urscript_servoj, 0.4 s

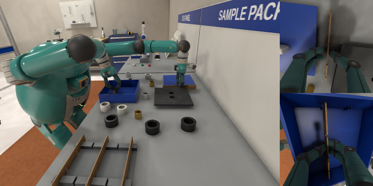R joints 132 26 -82 121 86 -79 108, 317 103 885, 22 12 -97, 93 29 25, 0, tips 0 -6 143, 12 7 146, -12 7 146. L joints 110 52 -71 49 -91 94 -50, 674 280 874, -1 2 -100, 32 -95 -2, 14, tips 0 16 145, 12 -15 146, -12 -15 146. Torso joints 379. Base. Camera 780 -595 1247, -36 83 -43, 93 38 -5
servoj([2.3070, 0.4529, -1.4302, 2.1187, 1.4999, -1.3727, 1.8862]) # right
rq_move(255) # right
set_thumb([0.000, -0.006, 0.143]) # right
set_index([0.012, 0.007, 0.146]) # right
set_middle([-0.012, 0.007, 0.146]) # right
servoj([1.9189, 0.9008, -1.2346, 0.8485, -1.5846, 1.6379, -0.8667]) # left
rq_move(227) # left
set_thumb([0.000, 0.016, 0.145]) # left
set_index([0.012, -0.015, 0.146]) # left
set_middle([-0.012, -0.015, 0.146]) # left
set_torso([0.379])
set_base([0.000, 0.000, 0.0000])

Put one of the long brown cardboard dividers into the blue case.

servoj([2.2878, 0.4494, -1.4460, 2.1248, 1.4695, -1.3602, 1.8970]) # right
set_thumb([0.000, 0.015, 0.131]) # right
set_index([0.012, -0.012, 0.136]) # right
set_middle([-0.012, -0.011, 0.136]) # right
servoj([1.9191, 0.9000, -1.2348, 0.8471, -1.5848, 1.6379, -0.8673]) # left
rq_move(226) # left
set_thumb([0.000, 0.016, 0.146]) # left
set_base([0.000, 0.000, 0.0001])
